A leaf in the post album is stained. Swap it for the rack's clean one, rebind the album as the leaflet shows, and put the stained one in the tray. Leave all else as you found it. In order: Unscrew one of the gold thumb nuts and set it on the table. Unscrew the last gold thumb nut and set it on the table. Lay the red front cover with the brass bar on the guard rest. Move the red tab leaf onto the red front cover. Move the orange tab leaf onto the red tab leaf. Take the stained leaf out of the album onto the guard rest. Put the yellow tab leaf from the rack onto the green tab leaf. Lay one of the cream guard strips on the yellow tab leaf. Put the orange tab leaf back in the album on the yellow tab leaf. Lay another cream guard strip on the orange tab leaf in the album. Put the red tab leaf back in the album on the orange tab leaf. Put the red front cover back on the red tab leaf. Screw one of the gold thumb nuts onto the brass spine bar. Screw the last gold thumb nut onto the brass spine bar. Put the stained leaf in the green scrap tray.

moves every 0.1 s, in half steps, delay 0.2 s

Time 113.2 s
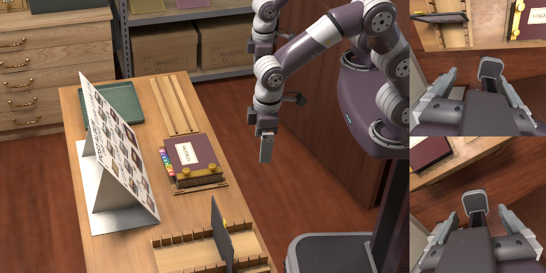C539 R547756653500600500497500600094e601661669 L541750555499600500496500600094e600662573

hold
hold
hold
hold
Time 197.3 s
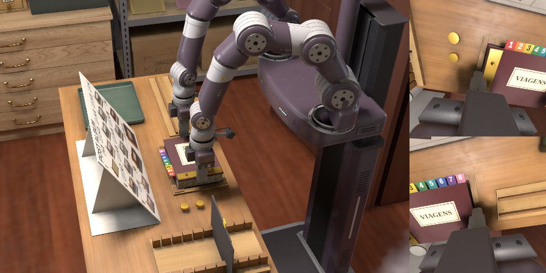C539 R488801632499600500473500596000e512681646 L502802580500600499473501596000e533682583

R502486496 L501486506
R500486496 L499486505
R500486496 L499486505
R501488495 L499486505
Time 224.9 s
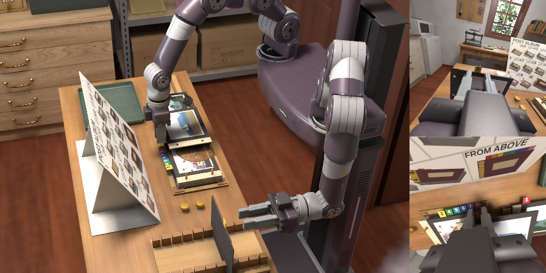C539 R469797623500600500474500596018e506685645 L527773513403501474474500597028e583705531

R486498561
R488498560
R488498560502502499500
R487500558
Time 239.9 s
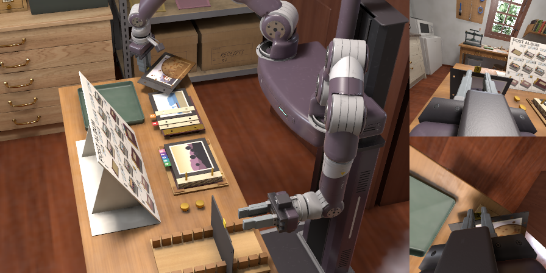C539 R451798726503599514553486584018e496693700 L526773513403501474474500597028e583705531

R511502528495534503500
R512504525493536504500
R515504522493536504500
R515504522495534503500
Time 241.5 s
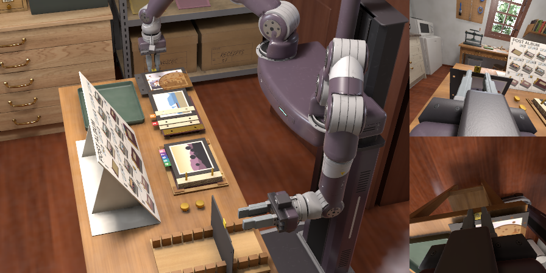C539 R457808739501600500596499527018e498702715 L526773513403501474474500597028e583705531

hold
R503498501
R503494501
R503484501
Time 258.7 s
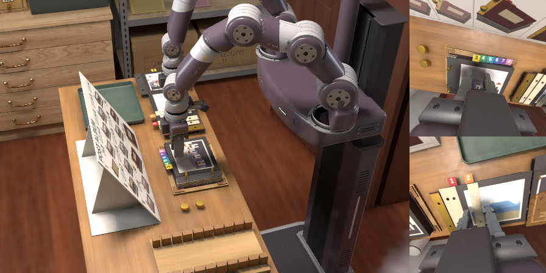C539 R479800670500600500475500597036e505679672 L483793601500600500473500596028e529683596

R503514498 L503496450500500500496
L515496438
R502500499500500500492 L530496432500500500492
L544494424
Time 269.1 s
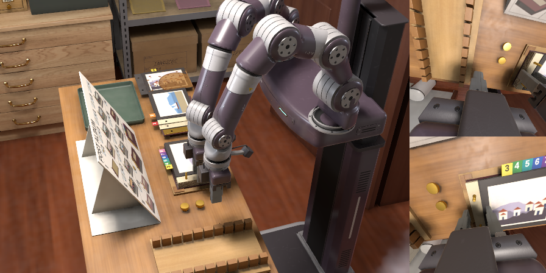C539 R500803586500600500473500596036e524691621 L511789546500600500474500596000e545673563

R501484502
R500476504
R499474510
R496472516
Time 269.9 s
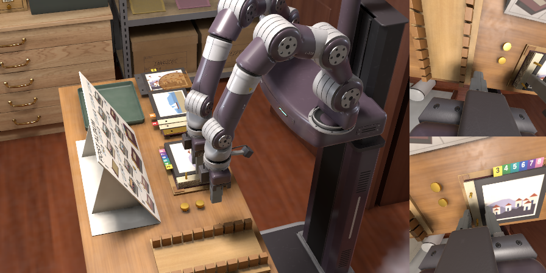C539 R499796589500600500473500596034e525685625 L511789546500600500474500596000e545673563

R470498577
R468498590500500500495
R467498595
R464498594
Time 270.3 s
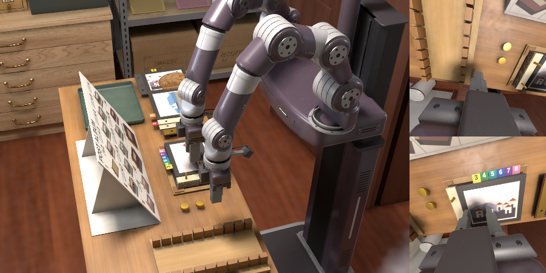C539 R494795602500600500473500596037e521681632 L511789545500600500474499596000e545673563

R463498597
R463498597
R462500595
R464500594503500501497
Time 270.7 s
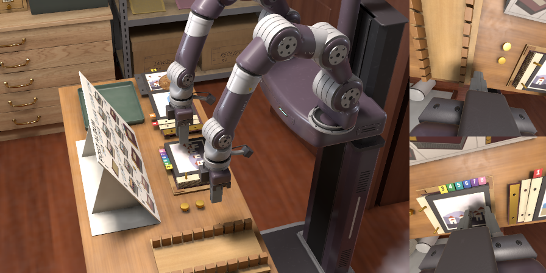C539 R485794623500600499473501596032e515678644 L511789546500600500474500596000e545673563

R464498594503500501507
R463498597
R464502594
R468504585501502502500
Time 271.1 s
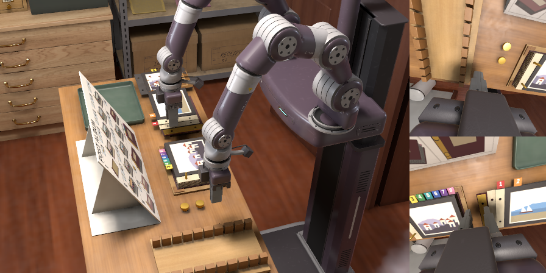C539 R477795643500600499473501596029e509677656 L511789546500600500474500596000e545673563

R471506574
R477508557503500501503
R485506538
R492502523501500502496
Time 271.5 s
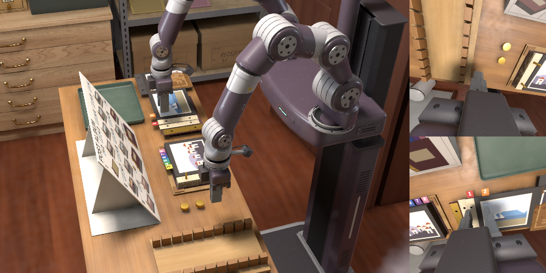C539 R470795660500600499474501597029e504679668 L511789546500600500474500596000e545673563

R499500510
hold
hold
hold
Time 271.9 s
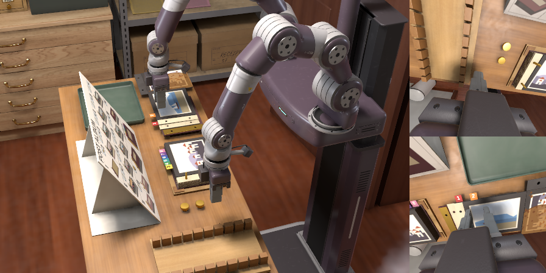C539 R467797668500600499474501596028e503680672 L511789546500600500474500596000e545673563

hold
hold
R494506497
R483514491
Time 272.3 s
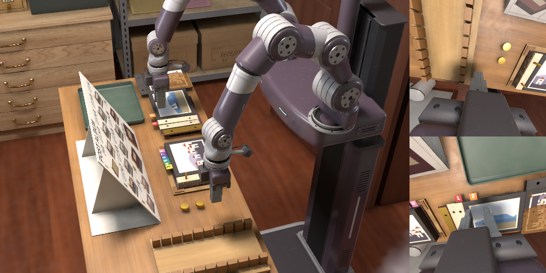C539 R467797668500600500474500596028e503680672 L511789546500600500474500596000e545673563

R474522487
R470526485
R476526486500502500500
R483522491
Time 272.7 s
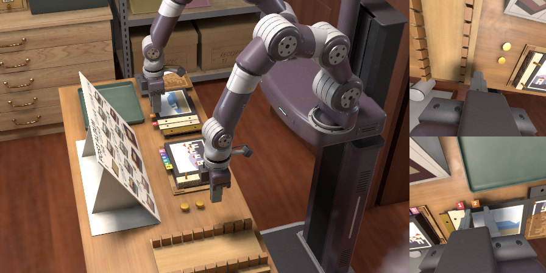C539 R463801666500600500474500596028e500684670 L511789546500600500474500596000e545673563

R494520497
R500518500
hold
R503502501
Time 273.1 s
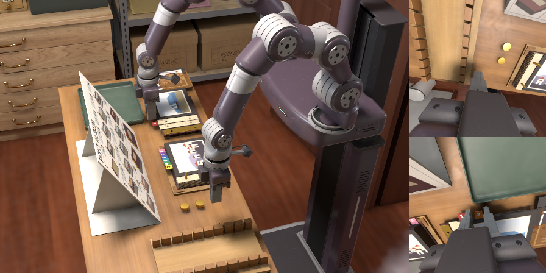C539 R459806664501600500475500597028e496690669 L511789546500600500474500596000e545673563

hold
hold
R503498501500500500497
R502498499500500500496
hold
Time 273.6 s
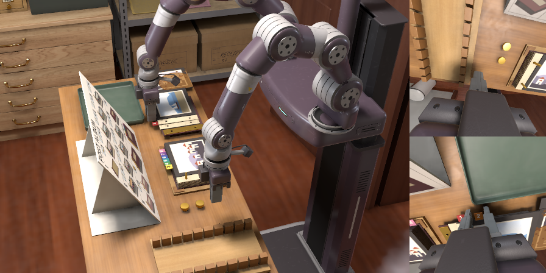C539 R459807664500600500475500597028e496691669 L511789546500600500474500596000e545673563

R503498501500500500497
hold
R501498502500500500497
hold
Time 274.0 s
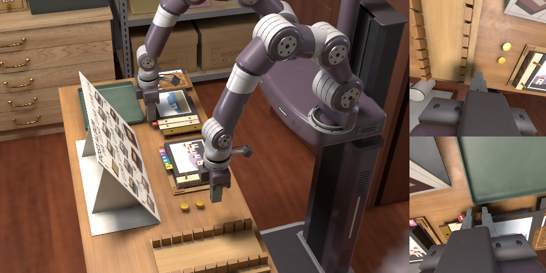C539 R459807664500600500475500597021e496691669 L511789546500600500474500596000e545673563

hold
hold
hold
R502498499501500502491
R502498499501500502491
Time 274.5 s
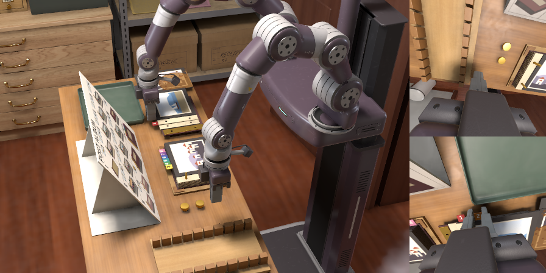C539 R459807664500600500475500597019e496691669 L511789546500600500474500596000e545673563

R503498501500500500491
hold
R503494501
R503488501
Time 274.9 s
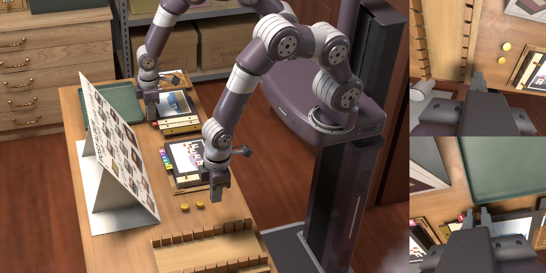C539 R459807664500600500474500597018e496691668 L511789546500600500474500596000e545673563

R502482499
R500478500
R500480500
R501486502
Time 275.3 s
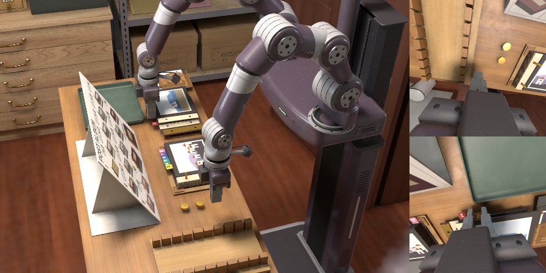C539 R459805664500600500475500597018e497690669 L511789546500600500474500596000e545673563

R503490501
hold
hold
hold
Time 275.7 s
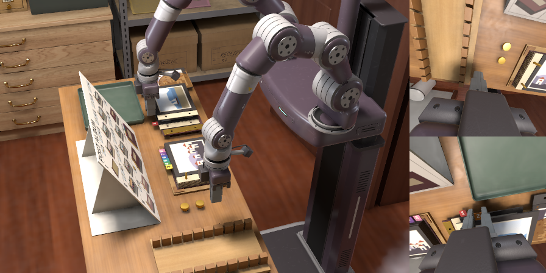C539 R459802664500600500475500597018e498688669 L511789546500600500474500596000e545673563

R500498507505500501500
R497496515511500503500
R495494524515498503500
R495496531518498503500
R492498534516500504500
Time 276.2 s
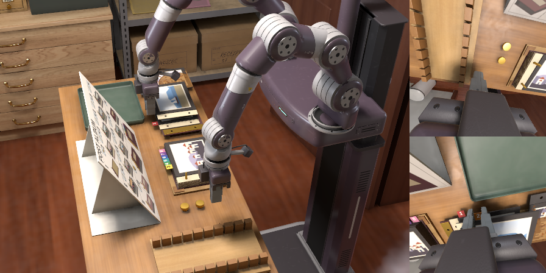C539 R459802665499600503475497597018e498687668 L511789546500600500474500596000e545673563

R492500534514500504500
R494500529513500502500
R497498523513500502500
R500498512516500504500
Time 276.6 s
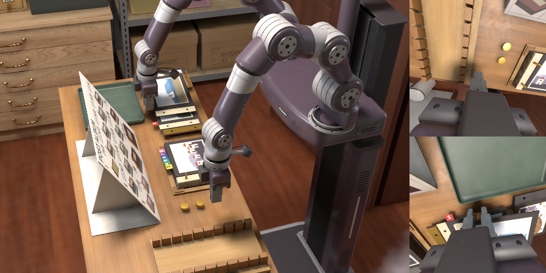C539 R457802673496599516474484595018e498688669 L511789546500600500474500596000e545673563

R504496502525500507500
R505490497530500508500
R503486494533500509500
R503484494533500509500
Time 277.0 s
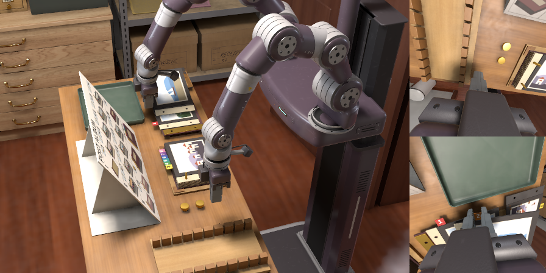C539 R456802676493596529475471592018e498690666 L511789546500600500474500596000e545673563

R503484494532500507500
R502490496519500505500
hold
R500498509
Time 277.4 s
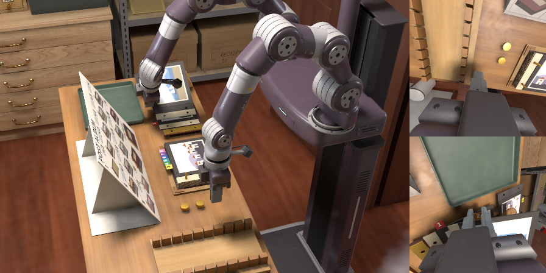C539 R456799674487585551478448582018e501693657 L511789546500600500474500596000e545673563

R499498514502500499500
R498498517
R496498521
R497498523
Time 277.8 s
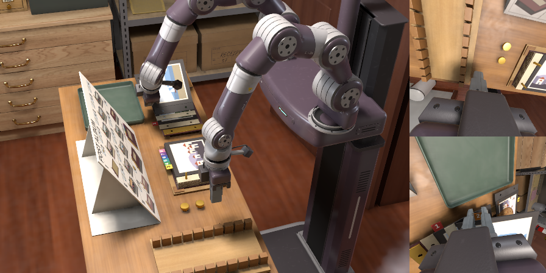C539 R456798675486584553478445581018e500693656 L511789546500600500474500596000e545673563

R497496523498500501500
R495498524487500498500
R496502525478500494500
R496502525473500493500
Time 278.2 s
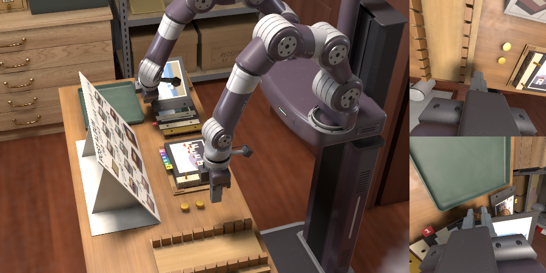C539 R455798680486584553479445581018e500693660 L511789546500600500474500596000e545673563

R495500524470500492500
R494498522474500494500
R496498516479500496500
R500498507489500497500
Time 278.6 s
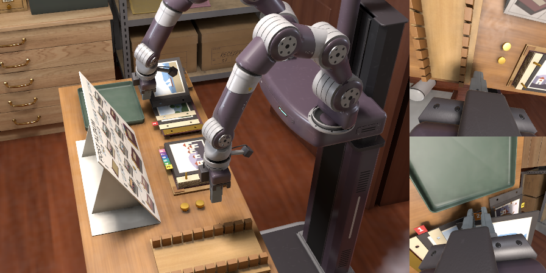C539 R453799686491593535476464590018e498689670 L511789546500600500474500596000e545673563

hold
R502498499500500500500
hold
hold
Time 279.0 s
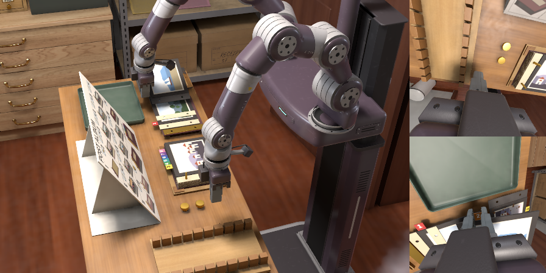C539 R452799688493596526475473593018e497688674 L511789546500600500474500596000e545673563

R504496495495500499500
R506494487489500497500
R510492478486500496500
R515490470481500495500
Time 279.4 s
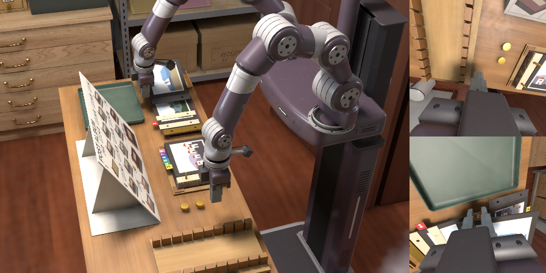C539 R453799687494597524475475594018e497688675 L511789546500600500474500596000e545673563

R518490460474500492500
R521492451472500491500
R520492447480500493500
R522492446489500497500
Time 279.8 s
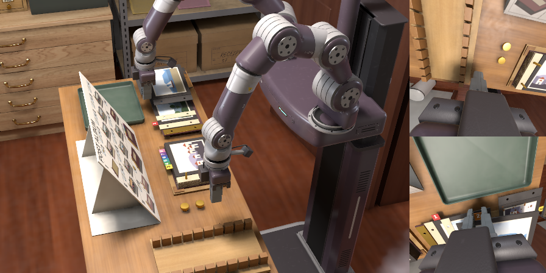C539 R455798682497599513474487596018e498685676 L511789546500600500474500596000e545673563

R526494444
R525494442
R525496442499500498500
R523498443
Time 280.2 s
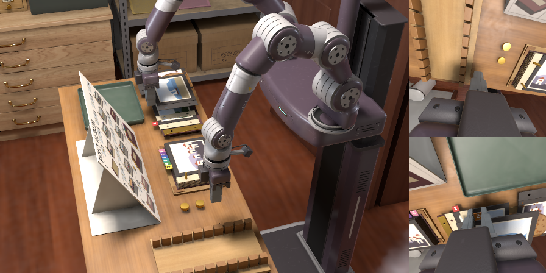C539 R460796669500600500474500597018e500683672 L511789546500600500474500596000e545673563

R521498444
R524498445
R524500445
R524498445
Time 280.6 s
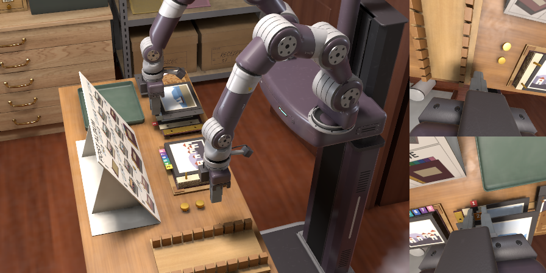C539 R464796656501600500474500597018e502682664 L511789546500600500474500596000e545673563

R524498445
R521498444
R521498444
R522498446
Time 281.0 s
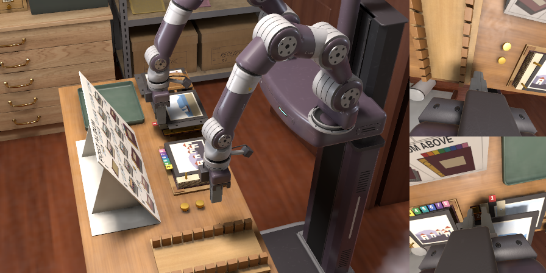C539 R469796645501600500474500597018e505681656 L511789546500600500474500596000e545673563

R522498446
R522498446
R522498446
R522498446
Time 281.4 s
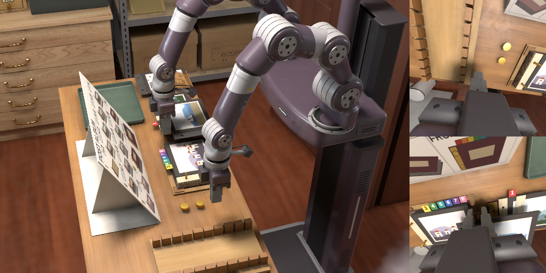C539 R474796630501600500474500597018e508682649 L511789546500600500474500596000e545673563

R522498446
R522498446
R522498446
R520498450
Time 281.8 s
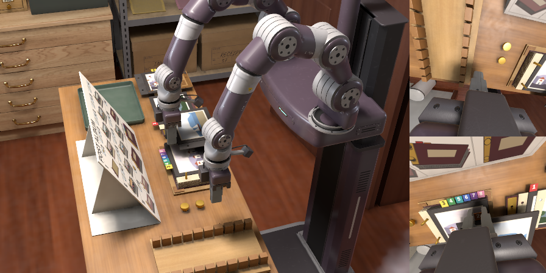C539 R478796618501600500474500597018e511683641 L511789546500600500474500596000e545673563

R519498457
R517498465
R512498472
R506498483
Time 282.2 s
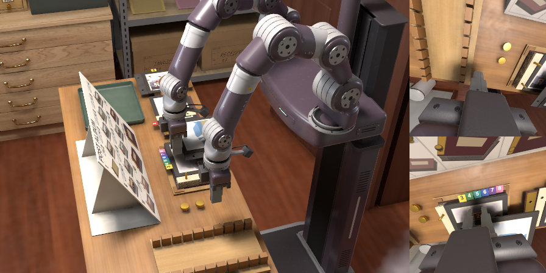C539 R483796606501600500474500597018e514685635 L511789546500600500474500596000e545673563

R505498493
hold
hold
hold
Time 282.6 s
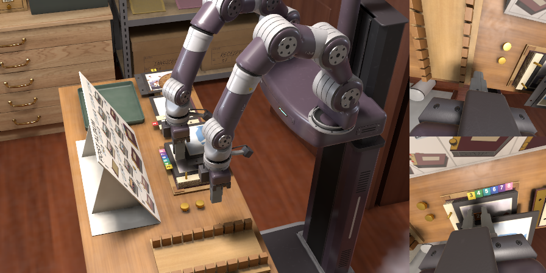C539 R484796602501600500474501597018e516686632 L511789546500600500474500596000e545673563

hold
R495498496
R491500489
R485500481
R479500475
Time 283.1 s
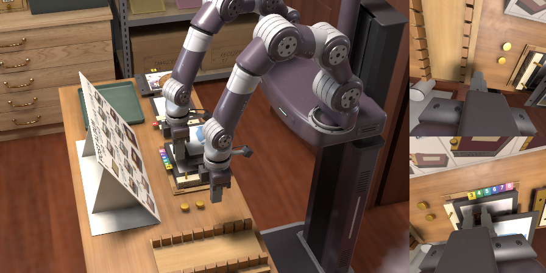C539 R484796601501600500474501597018e515686632 L511789546500600500474500596000e545673563

R477500472
R480500472
R485500478
R490502487
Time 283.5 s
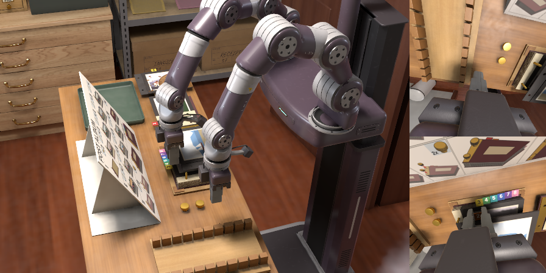C539 R479797596501600500474500597018e514690629 L511789546500600500474500596000e545673563

R494502494
R500504500
R501506502
R501506502
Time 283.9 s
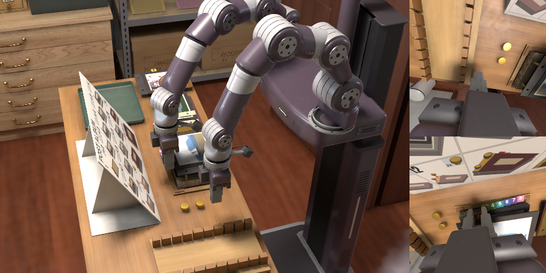C539 R477797592501600500474500597018e512694628 L511789546500600500474500596000e545673563

hold
R502500503
hold
hold
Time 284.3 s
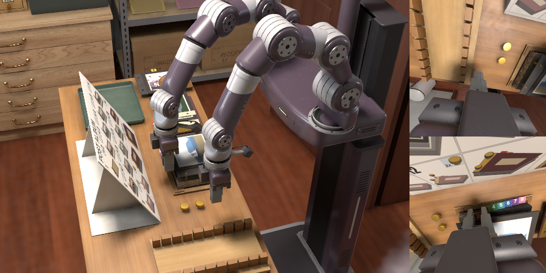C539 R477799592501600500474501597018e512695627 L511789546500600500474500596000e545673563

R501504502
R501510502502500499500
R501512502
R501512502
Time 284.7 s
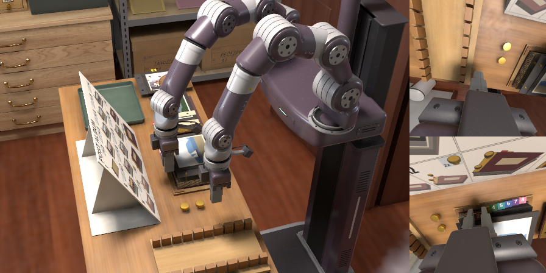C539 R477800592501600500474500597018e512695627 L511789546500600500474500596000e545673563

R502514503
R502512503
R501506502
hold
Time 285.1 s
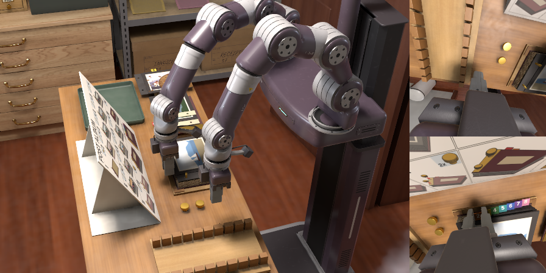C539 R477803592501600500474500597018e511698627 L511789546500600500474500596000e545673563

hold
hold
R501500502498500501515
R502500503498500501511
R502502503
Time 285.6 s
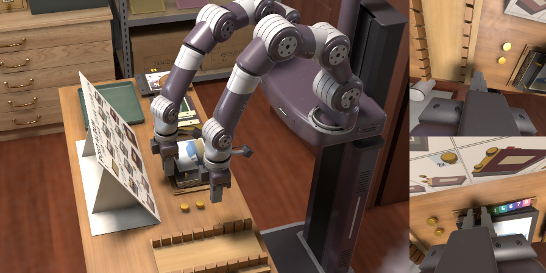C539 R477804592501600501474500597018e511698626 L511789546500600500474500596000e545673563

hold
R502496503
R502486503
R502476503
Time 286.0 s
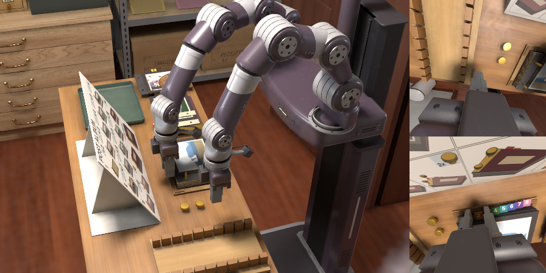C539 R477804592501600500474500597029e511698626 L511789546500600500474500596000e545673563

R502472508
R501470513
R502470520
R502474531
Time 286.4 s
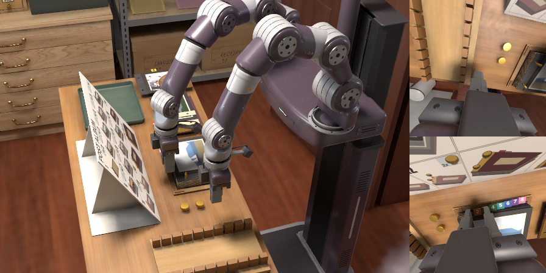C539 R477799593501600500474500597029e512695628 L511789546500600500474500596000e545673563

R501484543
R501492557502500499505
R501496573
R503498586
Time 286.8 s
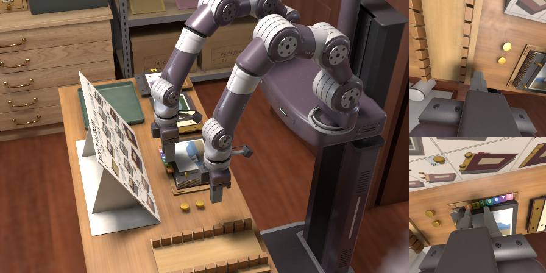C539 R477795600501600500474501597030e513689632 L511789546500600500474499596000e545673563

R503498595501500502500
R503498602
R502498600
R502498600
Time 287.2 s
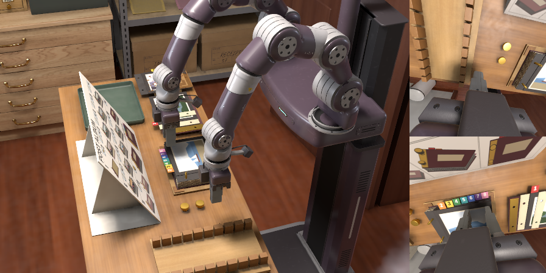C539 R477795620500600500474500597034e511683641 L511789546500600500474499596000e545673563

R502498600500498500500
R503500597500498500505
R503500597
R503502590503500501497
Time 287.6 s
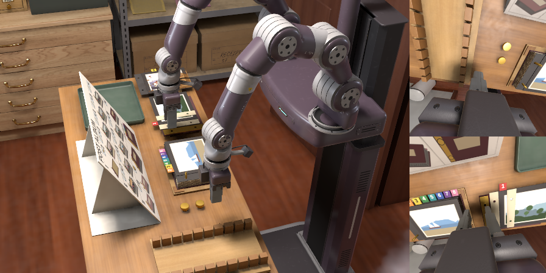C539 R477794642500600499473501596035e509678654 L511789546500600500474500596000e545673563

R502502575
R501502557
R501504541
R502502524
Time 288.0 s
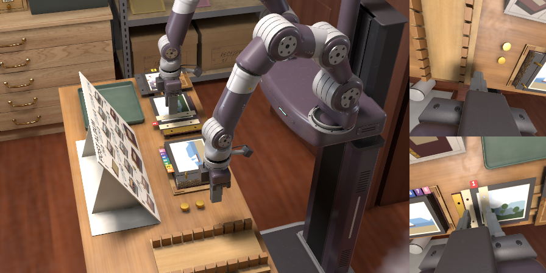C539 R477795660500600499473501596036e508676665 L511789546500600500474500596000e545673563

R503500510
hold
hold
hold
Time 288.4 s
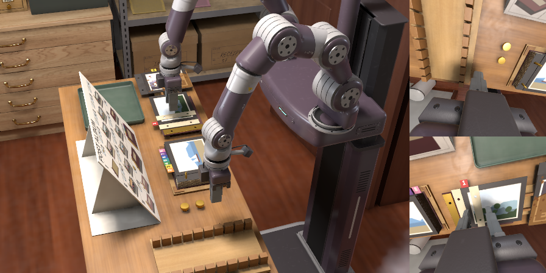C539 R477796664500600500473500596036e507676669 L511789546500600500474500596000e545673563

R501498502
R504502502
R508512502
R513522502
R516530504
